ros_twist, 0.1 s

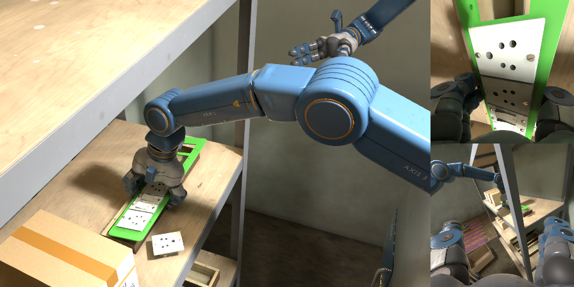R 428 -320 202, 42 90 -7, 85 -42 -32, 115, tips 0 -72 116, 15 70 117, -15 70 117. L 674 120 43, 22 3 -97, -98 2 -22, 54, tips 0 38 115, 15 -39 117, -15 -39 117. Camera 317 678 674, 29 -74 -61, -93 -36 0

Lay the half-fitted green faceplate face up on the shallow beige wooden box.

right_twist: {linear: {x: 0.000, y: 0.000, z: 0.000}, angular: {x: 0.00, y: 0.00, z: 0.00}}
right_gripper: {position: 0.115}
right_thumb: {thumb_x: 0.000, thumb_y: 0.000, thumb_z: 0.000}
right_index: {index_x: 0.000, index_y: 0.000, index_z: 0.000}
right_middle: {middle_x: 0.000, middle_y: 0.000, middle_z: 0.000}
left_twist: {linear: {x: 0.024, y: -0.002, z: 0.016}, angular: {x: -0.01, y: 0.42, z: 0.00}}
left_gripper: {position: 0.039}
left_thumb: {thumb_x: 0.000, thumb_y: 0.019, thumb_z: 0.006}
left_index: {index_x: 0.000, index_y: -0.009, index_z: -0.002}
left_middle: {middle_x: 0.000, middle_y: -0.010, middle_z: 0.002}
